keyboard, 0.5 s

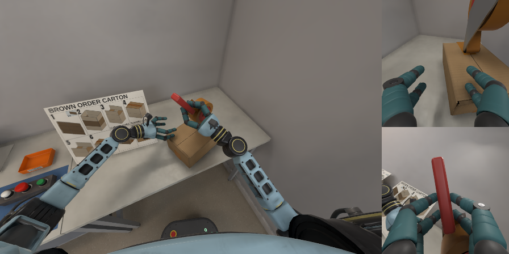R -13 319 362, -75 -31 58, 66 -42 62, 15, tips 19 -18 131, 19 13 130, -19 19 131, -19 -13 130. L -115 495 418, 75 40 53, 58 -3 -81, 76, tips 19 46 131, 19 -46 131, -19 -46 131, -19 48 131. Base. Head -6 50. Camera 1484, 0 77 64, 100 0 0

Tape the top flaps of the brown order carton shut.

R> a63 f4 s60 i1 l2 x15 thumb 0 1 -2 middle 0 0 -1 ring 0 -1 1 L> ring 0 -1 0
